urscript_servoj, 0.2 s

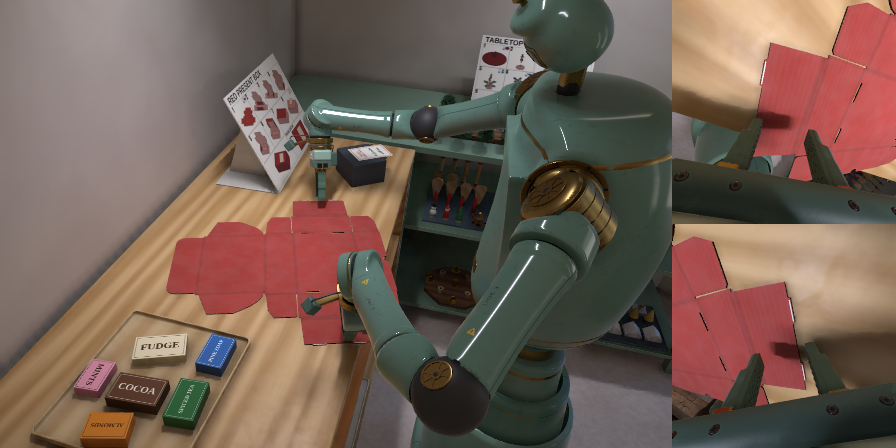R joints 61 28 -37 48 109 -119 -154, 570 -284 831, -15 39 -91, 33 -85 -42, 50. L joints 51 61 -70 125 83 -72 -78, 384 183 839, 14 -38 -92, 34 -85 40, 50. Torso joints 313. Base. Camera 255 945 1597, 17 -81 -56, -97 -25 5
servoj([1.0714, 0.4820, -0.6486, 0.8442, 1.9051, -2.0827, -2.6930]) # right
rq_move(140) # right
servoj([0.8954, 1.0648, -1.2251, 2.1877, 1.4512, -1.2524, -1.3540]) # left
rq_move(138) # left
set_torso([0.313])
set_base([0.000, 0.000, 0.0000])

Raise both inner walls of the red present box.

servoj([1.0717, 0.4808, -0.6493, 0.8428, 1.8994, -2.0787, -2.6950]) # right
servoj([0.8956, 1.0644, -1.2262, 2.1876, 1.4520, -1.2538, -1.3516]) # left
set_base([0.000, 0.000, 0.0001])
